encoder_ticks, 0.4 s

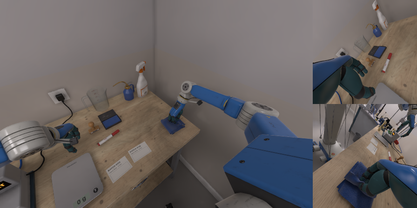R joints 45 56 -48 70 102 -81 -91, 562 -305 91, 3 -12 -99, -25 96 -12, 3, tips 15 39 123, 22 57 125, 4 58 124. L joints 47 74 -51 135 46 -78 73, 488 200 224, 0 0 -100, -100 0 0, 45, tips 15 -17 124, 21 -77 125, 4 -76 126. Torso joints 729. Base. Head -19 42. Camera 133 -27 676, 70 -24 -67, -33 -95 0
2563,2685,1497,2848,3210,1129,1013,3,15,39,123,22,57,125,4,58,124,2577,2892,1469,3586,2567,1166,2881,45,15,-17,124,21,-77,125,4,-76,126,729,0,0,2048,1831,2524

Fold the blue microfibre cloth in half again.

2563,2686,1498,2848,3210,1129,1013,31,15,24,124,21,69,125,4,70,125,2577,2892,1469,3586,2567,1166,2881,45,15,-16,124,21,-77,125,4,-76,126,729,0,0,2048,1832,2524
